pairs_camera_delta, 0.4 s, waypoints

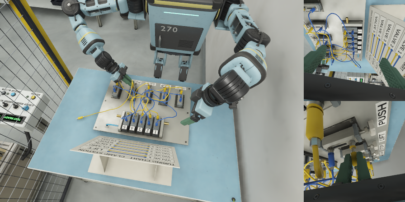R -126 -109 1025, 66 56 50, 33 -81 48, 11. L 143 33 647, -36 35 86, -40 78 -48, 110. Base. Camera 911, 1 -51 -86

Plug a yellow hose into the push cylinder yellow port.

R: position x=-1 y=+2 z=+4 rotation rx=+0.1 ry=+0.0 rz=+0.3 grip=-11 | L: position x=+0 y=+0 z=+0 | base forward=+0 left=+0 turn_left=+0.0
